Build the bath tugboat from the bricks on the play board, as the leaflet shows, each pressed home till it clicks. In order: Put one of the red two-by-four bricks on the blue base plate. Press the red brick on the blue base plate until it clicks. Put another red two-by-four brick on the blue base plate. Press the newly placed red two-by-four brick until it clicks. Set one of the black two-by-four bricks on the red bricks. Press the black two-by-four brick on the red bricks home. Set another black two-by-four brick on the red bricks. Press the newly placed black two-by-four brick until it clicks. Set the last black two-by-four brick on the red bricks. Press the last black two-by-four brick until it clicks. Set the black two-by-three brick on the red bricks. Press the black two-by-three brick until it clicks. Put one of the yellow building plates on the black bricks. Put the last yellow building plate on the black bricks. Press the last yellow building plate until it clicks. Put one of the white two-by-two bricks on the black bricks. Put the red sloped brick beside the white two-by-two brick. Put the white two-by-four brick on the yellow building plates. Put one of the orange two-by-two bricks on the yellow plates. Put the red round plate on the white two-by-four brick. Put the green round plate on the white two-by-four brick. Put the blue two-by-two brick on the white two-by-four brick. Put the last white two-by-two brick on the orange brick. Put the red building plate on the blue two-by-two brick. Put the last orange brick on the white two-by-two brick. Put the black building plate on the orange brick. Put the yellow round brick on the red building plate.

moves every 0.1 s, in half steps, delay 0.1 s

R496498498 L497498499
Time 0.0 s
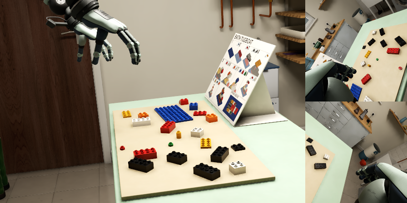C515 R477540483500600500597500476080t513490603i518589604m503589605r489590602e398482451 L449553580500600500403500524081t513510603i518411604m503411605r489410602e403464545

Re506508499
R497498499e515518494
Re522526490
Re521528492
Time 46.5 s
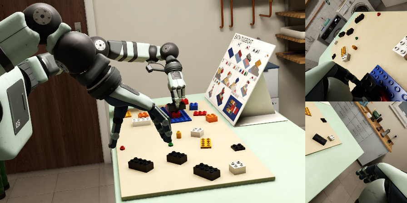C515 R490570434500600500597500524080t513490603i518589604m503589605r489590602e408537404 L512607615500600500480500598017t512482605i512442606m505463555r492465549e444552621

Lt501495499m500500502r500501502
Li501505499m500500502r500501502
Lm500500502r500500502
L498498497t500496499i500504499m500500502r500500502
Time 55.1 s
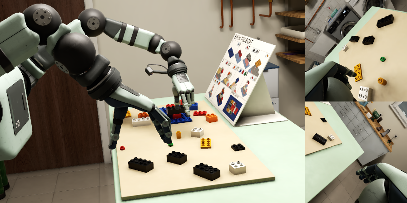C515 R490570434500600500597500524080t513490603i518589604m503589605r489590602e408537404 L516600569500600501463499593053t513505605i513416605m505463562r492466555e448526593

L508502398499488498500
L511504399500488500500
L514506400500486500500
L513504402499486498500
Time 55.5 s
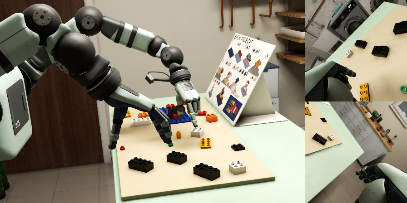C515 R490570434500600500597500524080t513490603i518589604m503589605r489590602e408537404 L519601547500600501455499589053t513505605i513416606m505463562r492466555e448524579

L512504401499486498500
L511506399500486500500
L508508398500488500500
L508506398499488498500
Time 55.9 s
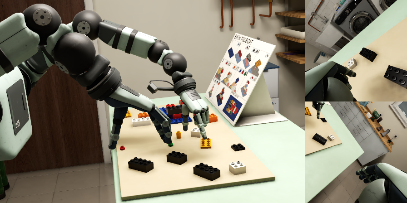C515 R490570434500600500597500524080t513490603i518589604m503589605r489590602e408537404 L522602525499600501446499584053t513505605i513416606m505463562r492466555e449526566

L510506397499486498500
L512510401499486498500
L509520412499488498500e512552461
L506532434500490500500e513554474
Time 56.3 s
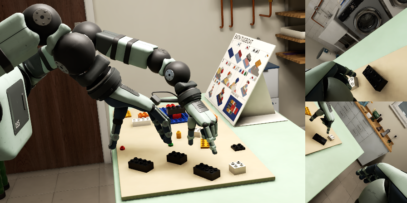C515 R490570434500600500597500524080t513490603i518589604m503589605r489590602e408537404 L525605502500600501438499578053t513505605i513416606m505463562r492466555e450533554

L502536464500492500500e513546483
L500534484
L498522497
hold
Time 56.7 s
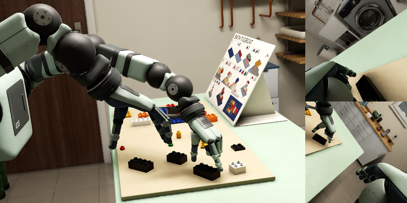C515 R490570434500600500597500524080t513490603i518589604m503589605r489590602e408537404 L526613495499600501434499575053t513505605i513416606m505463562r492466555e452543550

L497500502
hold
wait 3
L497498506
hold
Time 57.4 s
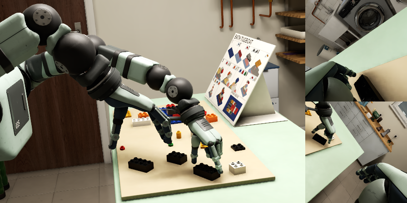C515 R490570434500600500597500524080t513490603i518589604m503589605r489590602e408537404 L526613495500600501434499575053t513505605i513416606m505463562r492466555e452543549

hold
hold
L498506501
L498514501
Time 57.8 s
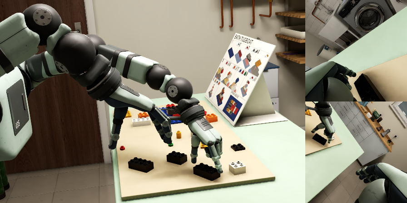C515 R490570434500600500597500524080t513490603i518589604m503589605r489590602e408537404 L526613495500600501434499575053t513505605i513416606m505463562r492466555e452542550

L498518501
L498516501
hold
L497500502
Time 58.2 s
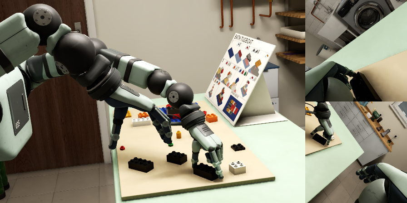C515 R490570434500600500597500524080t513490603i518589604m503589605r489590602e408537404 L526617495500600501434499575053t513505605i513416606m505463562r492466555e453545549

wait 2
Lt500499500
Lt500495500i500503500
Lt500492500i500507500
Lt500494500i500509500
Li500503500
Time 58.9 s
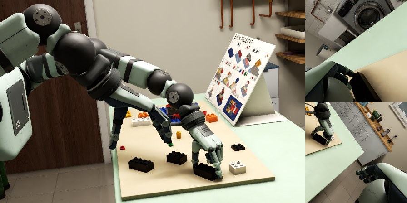C515 R490570434500600500597500524080t513490603i518589604m503589605r489590602e408537404 L526617495500600501434499575046t513500605i513420606m505463562r492466555e453545549

hold
Lt500494500i500504500
Lt501486500i501513500m500500497r500500498
Lt501481499i501519499
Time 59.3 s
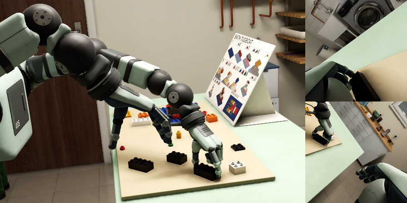C515 R490570434500600500597500524080t513490603i518589604m503589605r489590602e408537404 L526617495500600501434499575040t513497605i513425606m505463561r492466555e453545549

Lr500500497
L497492502t500480499i501519499m500500497
L497454502r500500498
L498420504m500500497r500500498
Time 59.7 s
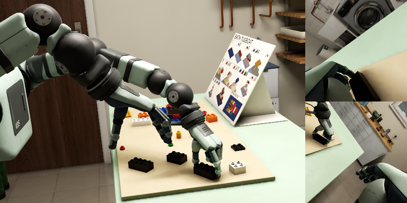C515 R490570434500600500597500524080t513490603i518589604m503589605r489590602e408537404 L526616495499600501434499575039t513496605i512425606m505463558r492466552e453545549

L495436503t501481499m500500497r500500498
L495476503
Lm500500498r500499498
hold
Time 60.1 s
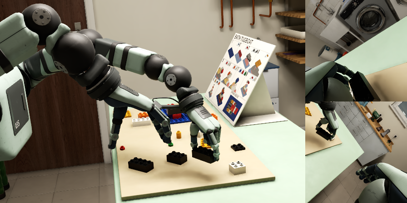C515 R490570434500600500597500524080t513490603i518589604m503589605r489590602e408537404 L526605495500600501434499575039t512496605i512425606m505463555r492466550e451539550

hold
Lm500499499r500499498
L497490506
L496478516500498500500
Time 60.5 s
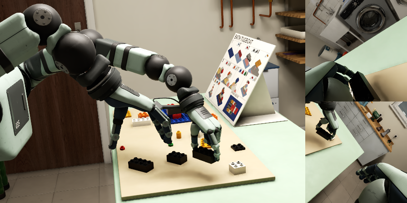C515 R490570434500600500597500524080t513490603i518589604m503589605r489590602e408537404 L526605495500600501434499575039t512496605i512425606m505462553r492465548e451538550

L494472538500492500500
L488474563500486500500
L485480585500482500500
L482488601500478500500
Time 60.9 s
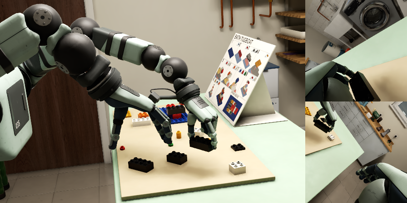C515 R490570434500600500597500524080t513490603i518589604m503589605r489590602e408537404 L525600505500600501429499570040t512496605i512425606m505462553r492464547e448530554

L483492607500478500500
L483492607500478500500
L483492607500476500500
L485492606500476500500
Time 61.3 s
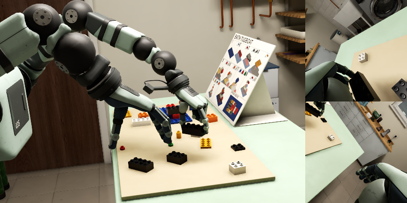C515 R490570434500600500597500524080t513490603i518589604m503589605r489590602e408537404 L521598530500600500417500555040t512496605i512425606m505462553r492464547e442516567

L487492605500478500500
L486492607500478500500
L485492610501476502500
L486494607501476502500
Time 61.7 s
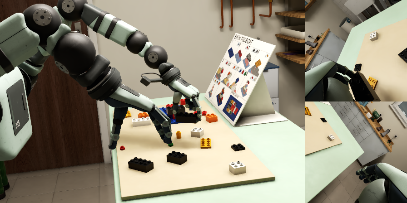C515 R490570434500600500597500524080t513490603i518589604m503589605r489590602e408537404 L518597550500600500409500542040t512496605i512425606m505462553r492464547e438511574

L485494610500476500500
L486494607500478500500
L486492607500478500500
L483492611502476499500
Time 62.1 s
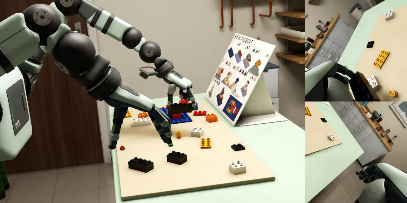C515 R490570434500600500597500524080t513490603i518589604m503589605r489590602e408537404 L516596574499600500403499526040t512496605i512425606m505462553r492464547e434508584

L483494607502476499500t502481499r500499500
L484494604500476500500
L486492607500476500500
L484490608500478500500
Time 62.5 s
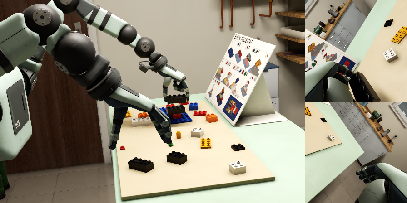C515 R490570434500600500597500524080t513490603i518589604m503589605r489590602e408537404 L512595597500600500400500508040t513496605i512425606m505462553r491464547e429506593

L484498608500478500500
L485512606500476500500
L488530588503478501500
L494550554502482499500
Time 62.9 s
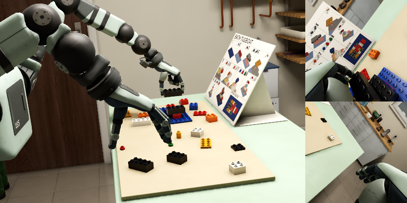C515 R490570434500600500597500524080t513490603i518589604m503589605r489590602e408537404 L509596619500600500400500490040t513496605i512425606m505462553r492463547e427508602

L498558529500486500500
L497550511500492500500
L497532502
hold
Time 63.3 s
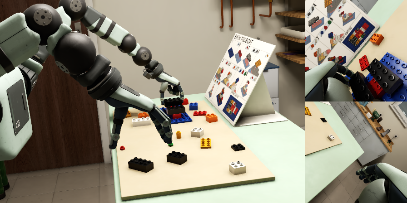C515 R490570434500600500597500524080t513490603i518589604m503589605r489590602e408537404 L509608625499600501402500482040t513496605i512425606m505462553r492463547e432514606

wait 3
L498500501
hold
L499500498
L499500498
